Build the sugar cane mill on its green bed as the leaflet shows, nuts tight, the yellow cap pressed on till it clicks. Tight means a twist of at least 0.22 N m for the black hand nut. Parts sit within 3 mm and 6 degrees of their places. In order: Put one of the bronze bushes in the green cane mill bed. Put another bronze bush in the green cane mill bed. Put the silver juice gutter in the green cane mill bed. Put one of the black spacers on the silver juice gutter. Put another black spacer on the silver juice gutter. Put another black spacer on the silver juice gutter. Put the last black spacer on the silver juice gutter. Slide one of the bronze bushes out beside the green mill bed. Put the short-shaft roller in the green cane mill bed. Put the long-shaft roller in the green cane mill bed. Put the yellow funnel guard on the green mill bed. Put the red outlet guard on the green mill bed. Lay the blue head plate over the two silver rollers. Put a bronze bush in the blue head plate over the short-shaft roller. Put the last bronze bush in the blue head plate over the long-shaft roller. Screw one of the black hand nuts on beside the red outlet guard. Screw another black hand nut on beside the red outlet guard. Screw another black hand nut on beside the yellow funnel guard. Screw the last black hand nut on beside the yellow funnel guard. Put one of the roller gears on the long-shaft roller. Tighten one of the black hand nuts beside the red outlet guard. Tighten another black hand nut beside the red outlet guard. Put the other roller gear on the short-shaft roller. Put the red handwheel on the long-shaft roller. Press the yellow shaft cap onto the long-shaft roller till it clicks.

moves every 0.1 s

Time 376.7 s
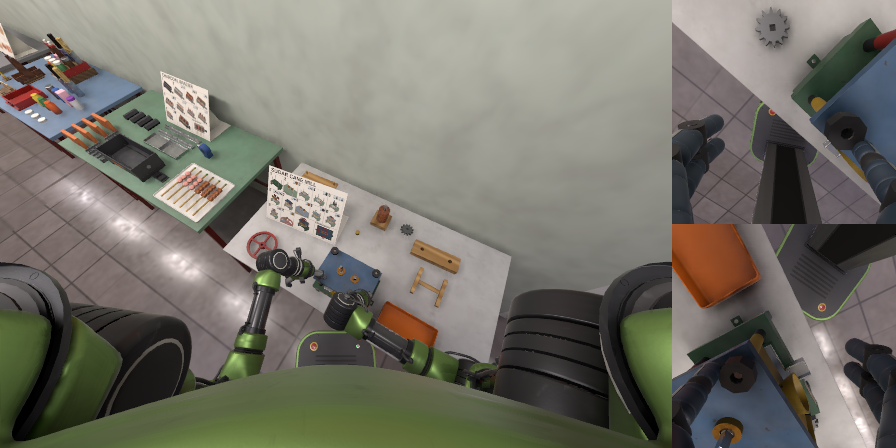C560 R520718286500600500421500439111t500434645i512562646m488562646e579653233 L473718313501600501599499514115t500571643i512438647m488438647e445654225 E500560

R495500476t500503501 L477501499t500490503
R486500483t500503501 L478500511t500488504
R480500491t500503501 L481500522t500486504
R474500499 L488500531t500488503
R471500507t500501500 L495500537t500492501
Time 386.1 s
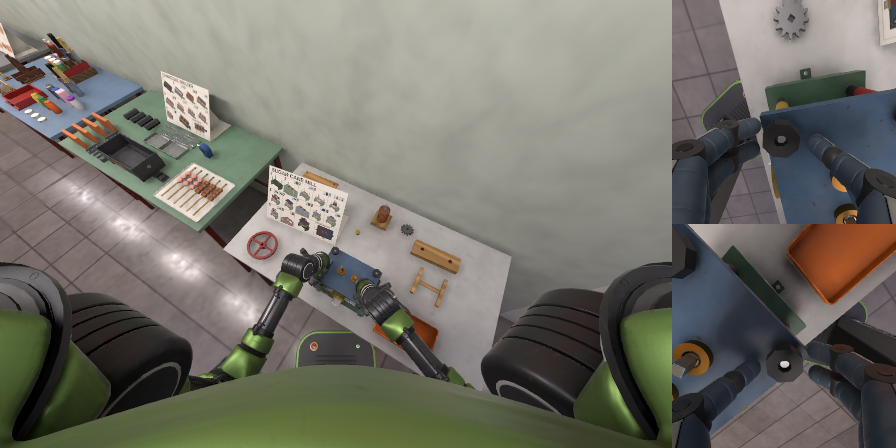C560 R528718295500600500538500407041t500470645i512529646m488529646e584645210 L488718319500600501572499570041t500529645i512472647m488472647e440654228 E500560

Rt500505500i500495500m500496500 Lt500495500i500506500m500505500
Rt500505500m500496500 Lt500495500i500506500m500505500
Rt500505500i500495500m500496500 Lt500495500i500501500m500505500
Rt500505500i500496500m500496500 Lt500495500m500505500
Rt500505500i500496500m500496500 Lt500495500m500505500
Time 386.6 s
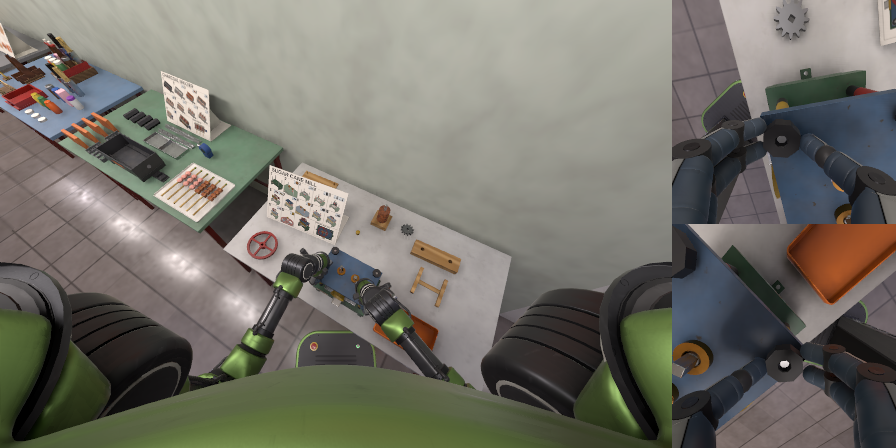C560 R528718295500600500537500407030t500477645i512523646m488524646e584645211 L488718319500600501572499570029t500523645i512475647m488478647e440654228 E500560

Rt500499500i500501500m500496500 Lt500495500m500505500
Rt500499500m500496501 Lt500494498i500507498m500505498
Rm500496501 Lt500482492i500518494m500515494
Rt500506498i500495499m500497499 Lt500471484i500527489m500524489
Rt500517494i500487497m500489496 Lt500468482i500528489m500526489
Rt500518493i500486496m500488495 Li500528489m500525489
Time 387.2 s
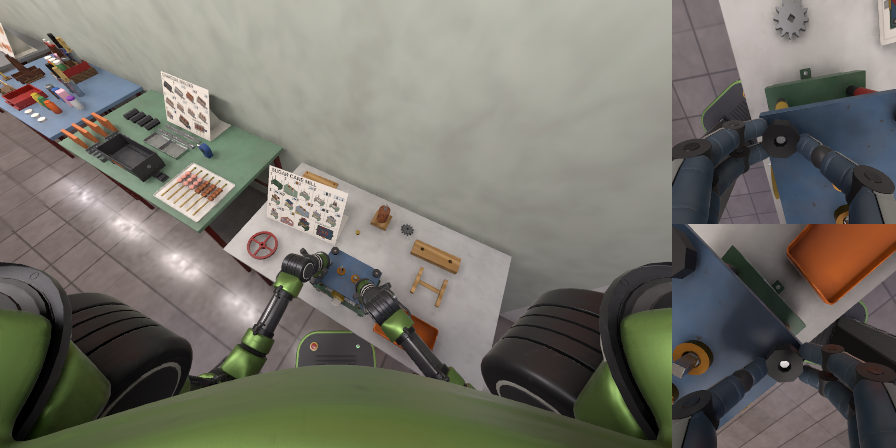C560 R528718295500600500537500407024t500478645i512521646m488519646e584645210 L488718319500600501572499570022t500518644i512477646m488481646e440654228 E500560

Rt500517493
R500499499t500520492i500485495m500486494
Rt500522490i500482493m500483493
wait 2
Rt500525488i500480492m500481492
Rt500528486i500478491m500479491
R500499499500507500500t500531484i500475490m500476490 L500499499500506500500
R501499498500519500500m500476489 L500499499500516500500
R501499499500530500500 L500499499500526500500
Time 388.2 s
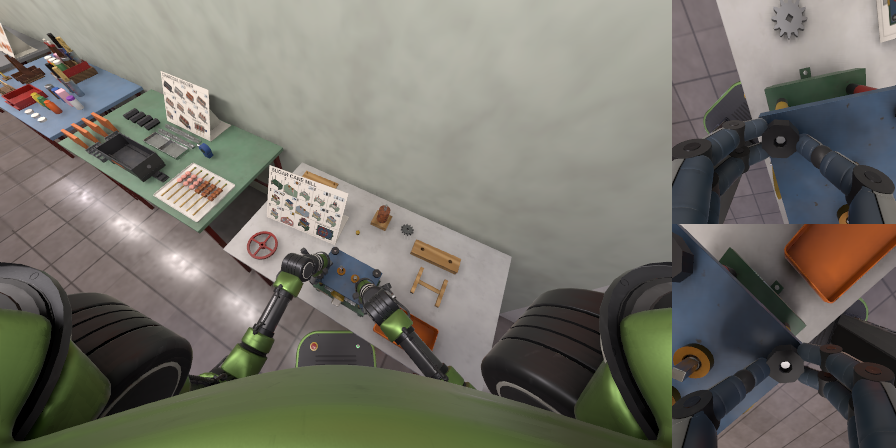C560 R528718295500600500534500406022t500480644i512520646m488518646e585645211 L488719319500600500574500568022t500518644i512477646m488481646e441654228 E500560

R501499499500537500500 L500499499500533499500
R500499499501540499500 L500499499500535499500
R500499499501541499500 L500499499500536499500
R500498499501541499500 L500499499500536499500
R500498498500541500500 L500498499500537499500
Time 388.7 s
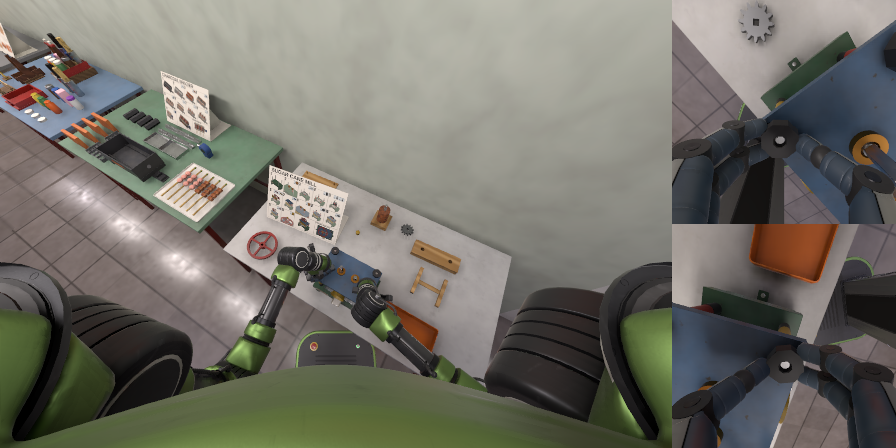C560 R528718295500600500479500402021t500480644i512520646m488518646e586648220 L488719318500600500597500525022t500518644i512477646m488481646e444655233 E500560

R500499498500541500500 L500498499500537499500
R500499498500541500500 L500498500500537499500
R500499498500541499500 L500498500500534499500
R500498498500541499500 L500498500500529499500
R500498498500538499500 L500498501500522499500
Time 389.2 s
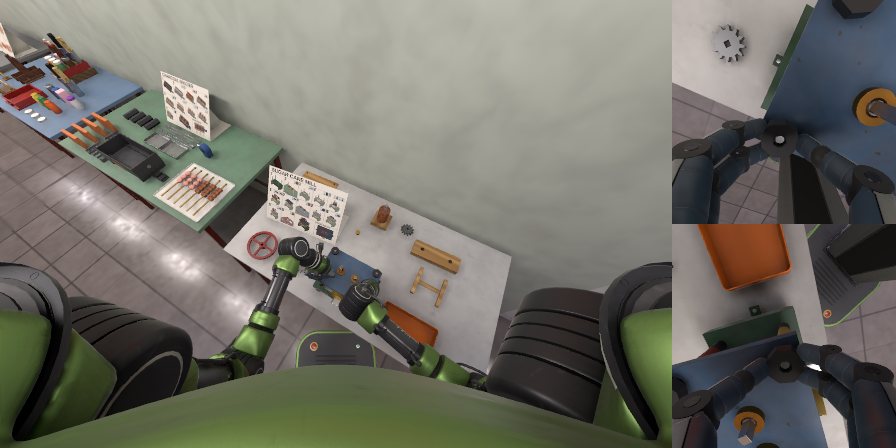C560 R528718295500600500430500429021t500480644i512520646m488518646e580651227 L488719318500600499598500479022t500518644i512477646m488481646e446656239 E500560

R500498498500531499500
R500498498500522499500
hold
R500499498500506500500
hold
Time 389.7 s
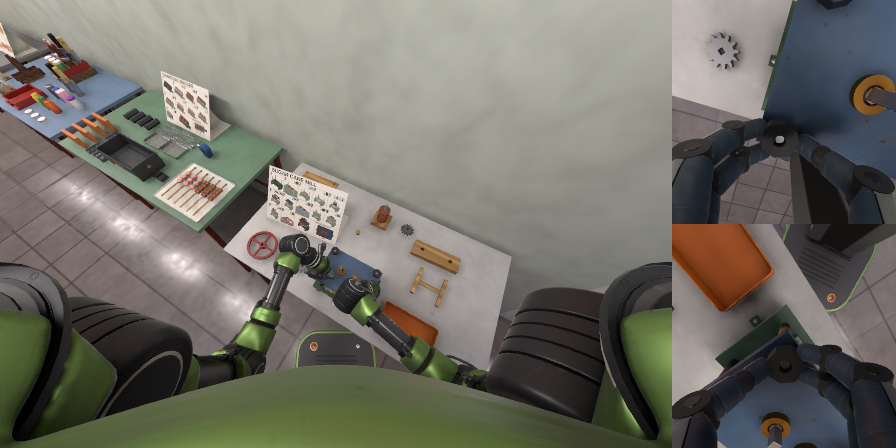C560 R528718295500600500412501452021t500480644i512520646m488518646e576653230 L488719318500600499595499470022t500518644i512477646m488482646e447656241 E500560

hold
hold
R500498498500508500500 Lt500477489i500522492m500520492
R500498498500515500500 L500497501t500492497i500508498m500507498
R500498498500519500500 Lt500501500i500499500m500499500
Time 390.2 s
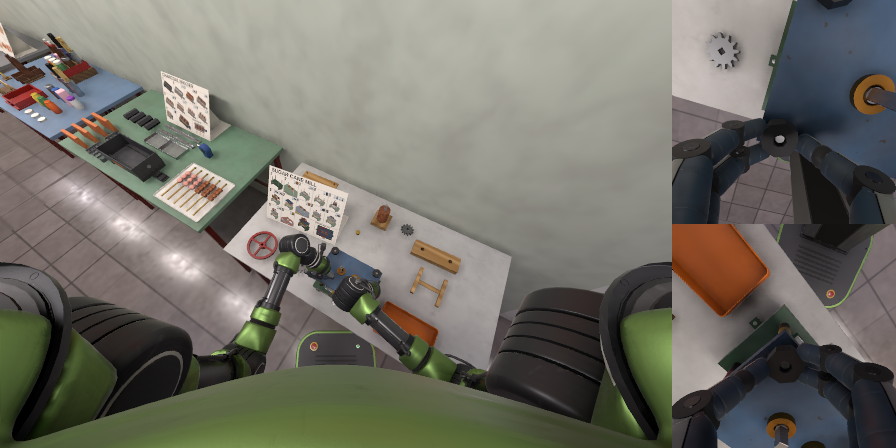C560 R528718295500600500408500461021t500480644i512520646m488518646e575653230 L487718318500600499595499470023t500519644i512476647m488481646e447656241 E500560

R500498498500518499500 Lt500502500i500498500m500498500
R500498498500512499500 L501497502t500502500i500497500m500496500
L501495502t500503500i500496500m500496500
L500484502501500500500t500514500i500489500m500487500
R500498498500501500500 L498473502501497500500t500523500i500482500m500477499
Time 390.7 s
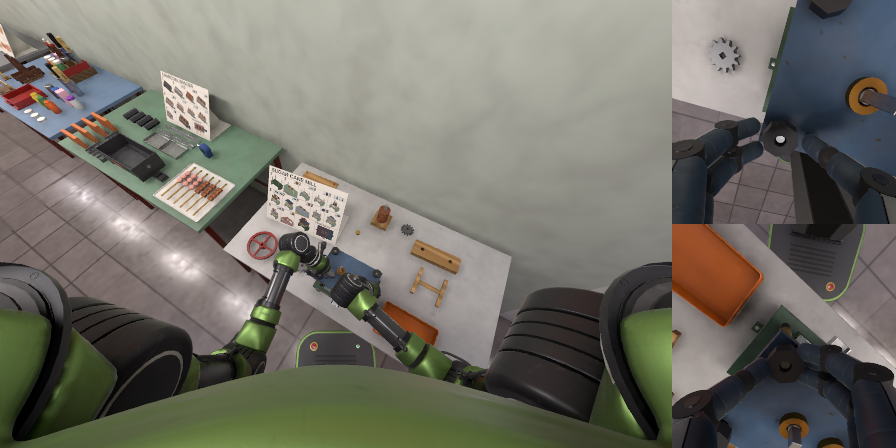C560 R528718295501600500404501474021t500480644i512520646m488518646e573654231 L488716319501600499595499469042t500529645i512468647m488471647e447656241 E500560

Rt500528486i500477490m500479491 L491472507500487500500t500524501i500480500m500474500
Rt500523490i500481492m500484493 L484479515500476500500i500487500m500484500
Rt500524489i500480492m500482493 L478491521500467501500
Rt500527487i500477490m500479492 L476499524500463501500
Rt500530485i500475489m500477490 L475507524500462501500
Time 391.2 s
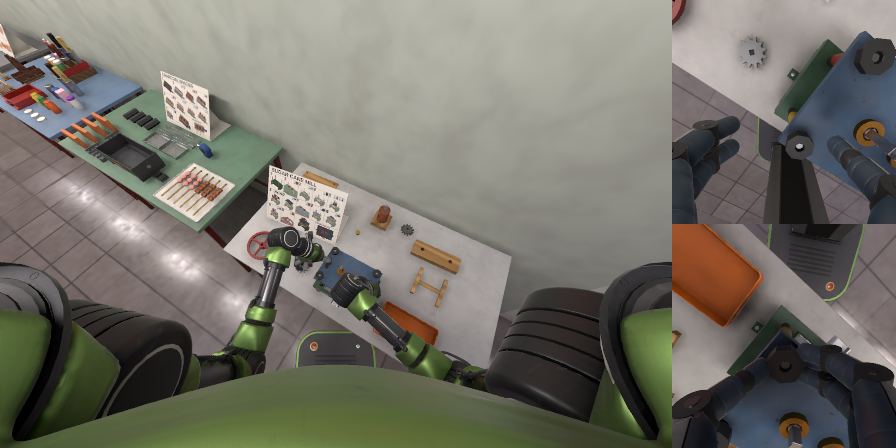C560 R528718295501600500403501474022t500480644i512520646m488518646e573654231 L481710326500600499600500505079t500549646i512453647m488452647e447656240 E500560

L475514524500462500500
L475526524501463501500
L476537524501464501500
L477550522501466501500
L479559520501469501500
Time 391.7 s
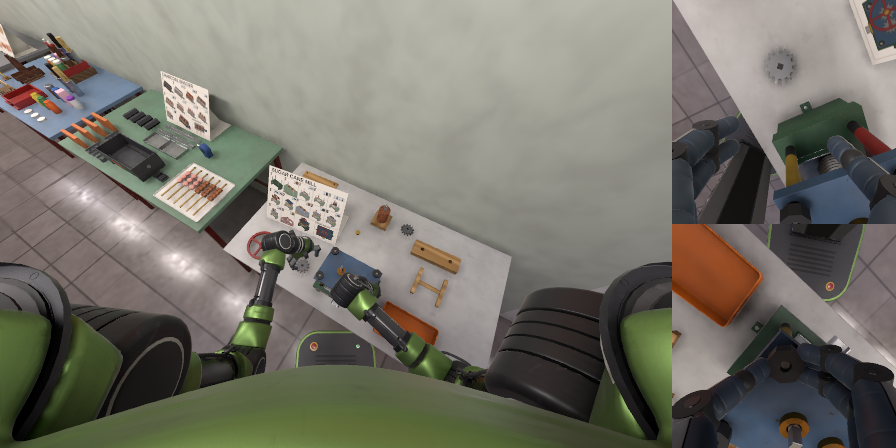C560 R528718295500600500403501474021t500480644i512520646m488518646e573654231 L471723336500600499585500553080t500549646i512452647m488452647e448656241 E500560

L480565518501471501500
L481567518501472501500
L481567517501472501500
L482565517501473501500
L485555514501476501500
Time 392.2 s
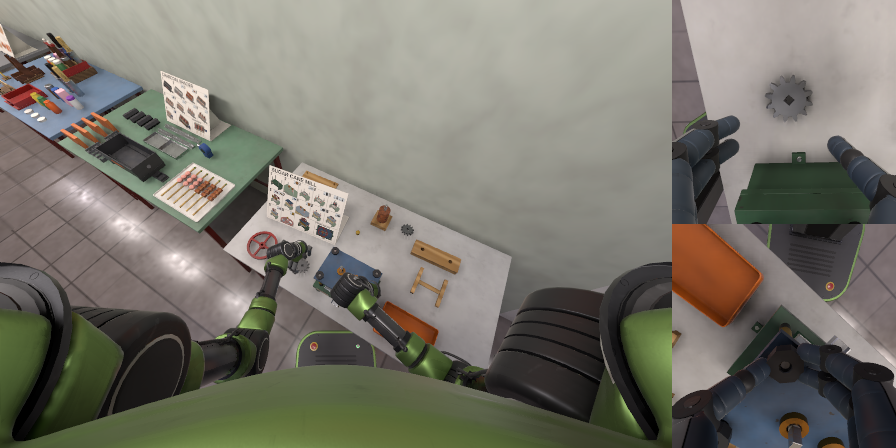C560 R528718295501600500403501474021t500480644i512520646m488518646e573654231 L463750344500600498558501582080t500549646i512452647m488452647e448656251 E500560

L488543511501482501500
L493526505501489500500
L496513502
L499504499501498500500
hold
